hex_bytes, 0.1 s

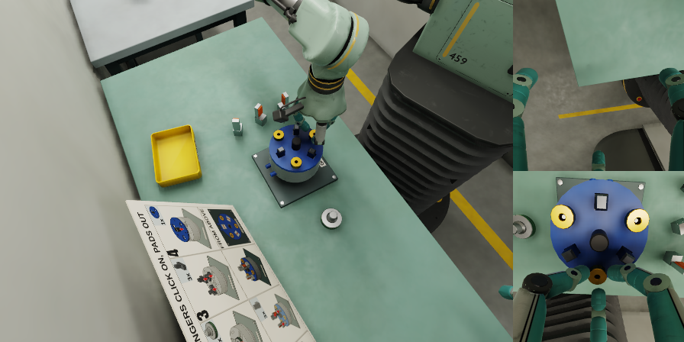R 92 549 358, 0 100 0, 1 0 100, 25, tips 0 -20 147, 18 10 147, -18 10 147. L 386 472 -29, 0 100 0, -73 0 69, 142, tips 0 82 147, 71 -41 147, -71 -41 147. Base. Camera 689, -6 90 43, 100 6 0

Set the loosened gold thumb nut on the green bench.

800800800800804A1ED2580080080080D80A803800800800800800800800800800000800800800800800800800800800800800800
